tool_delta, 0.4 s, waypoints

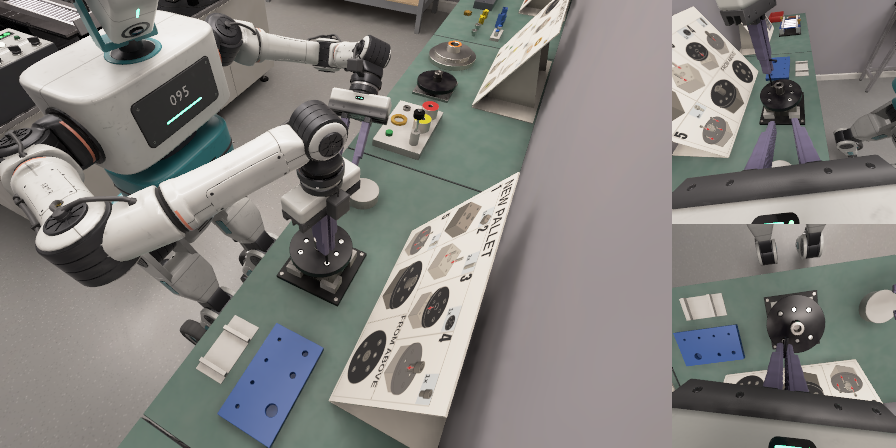R -26 550 380, 0 100 0, 69 0 72, 4. L 11 548 580, -25 62 -74, -95 0 32, 30. Base. Camera 695, -1 79 61, 100 1 0

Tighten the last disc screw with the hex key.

R500500502501500604496 L500499500
